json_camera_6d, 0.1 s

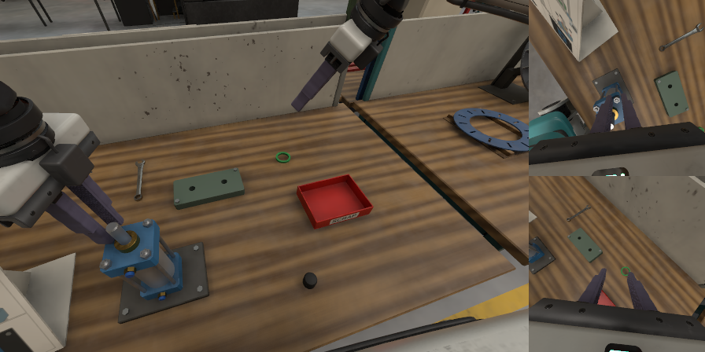R 89 -171 475, -42 38 83, 55 -62 56, 50. L -245 81 341, 0 67 74, 2 -74 67, 21. Base. Camera 499, 0 -67 -74
{"right": {"position": [0.089, -0.171, 0.475], "rotation": [-0.726, -0.686, -0.052, 0.546, -0.621, 0.562], "gripper": 0.050}, "left": {"position": [-0.245, 0.081, 0.341], "rotation": [-1.000, -0.013, 0.015, 0.019, -0.744, 0.668], "gripper": 0.021}, "base": [0.000, 0.000, 0.000]}

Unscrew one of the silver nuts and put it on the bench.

{"right": {"position": [0.089, -0.171, 0.475], "rotation": [-0.726, -0.686, -0.052, 0.546, -0.621, 0.562], "gripper": 0.050}, "left": {"position": [-0.245, 0.078, 0.337], "rotation": [-0.949, -0.232, 0.213, 0.314, -0.707, 0.634], "gripper": 0.021}, "base": [0.000, 0.000, 0.000]}
